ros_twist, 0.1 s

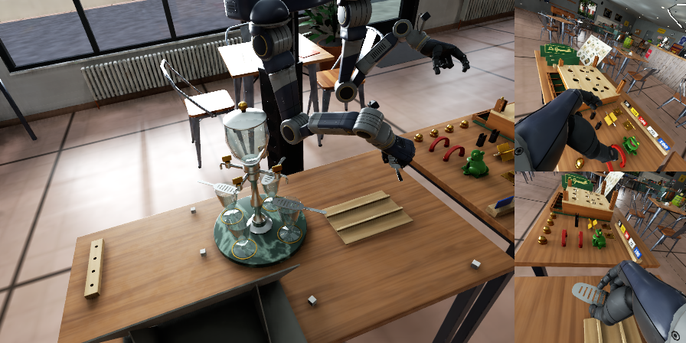R 479 -61 141, -25 27 -93, 74 67 0, 19, tips 15 23 124, 15 68 125, 7 45 63, -10 42 56, -22 42 51. L 431 325 313, 67 -47 -58, -57 -82 0, 85, tips 15 4 124, 24 -96 126, 7 -96 125, -10 -40 66, -21 -39 59. Base. Camera 867 -878 765, -65 46 -61, 63 77 -10

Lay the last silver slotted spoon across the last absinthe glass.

right_twist: {linear: {x: -0.124, y: 0.058, z: 0.097}, angular: {x: -0.04, y: -0.04, z: -0.65}}
right_gripper: {position: 0.004}
right_thumb: {thumb_x: 0.000, thumb_y: 0.000, thumb_z: 0.000}
right_index: {index_x: 0.000, index_y: 0.000, index_z: 0.000}
right_middle: {middle_x: 0.000, middle_y: 0.000, middle_z: 0.000}
right_ring: {ring_x: 0.000, ring_y: 0.000, ring_z: 0.000}
right_little: {little_x: 0.000, little_y: 0.000, little_z: 0.000}
left_twist: {linear: {x: 0.000, y: 0.000, z: 0.000}, angular: {x: 0.00, y: 0.00, z: 0.00}}
left_gripper: {position: 0.084}
left_thumb: {thumb_x: 0.000, thumb_y: 0.000, thumb_z: 0.000}
left_index: {index_x: 0.000, index_y: 0.000, index_z: 0.000}
left_middle: {middle_x: 0.000, middle_y: 0.000, middle_z: 0.000}
left_ring: {ring_x: 0.000, ring_y: 0.000, ring_z: 0.000}
left_little: {little_x: 0.000, little_y: 0.000, little_z: 0.000}
cmd_vel: {linear: {x: 0.000, y: 0.000}, angular: {z: 0.00}}
